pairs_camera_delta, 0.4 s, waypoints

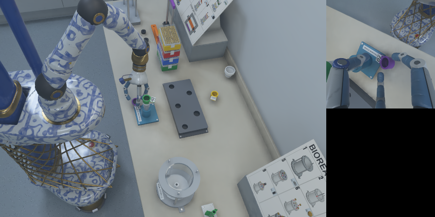R -124 -43 1374, -12 86 50, -22 -51 83, 59, tips 0 -37 147, 32 19 147, -32 19 147. Base. Camera 2013, 6 -52 -85

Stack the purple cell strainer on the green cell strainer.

position x=-3 y=+14 z=+12 rotation rx=+0.5 ry=-0.2 rz=-0.3 grip=-18 thumb thumb_x=+0 thumb_y=+9 thumb_z=+0 index index_x=-9 index_y=-5 index_z=-1 middle middle_x=+8 middle_y=-5 middle_z=-1 | base forward=+0 left=+0 turn_left=+0.0
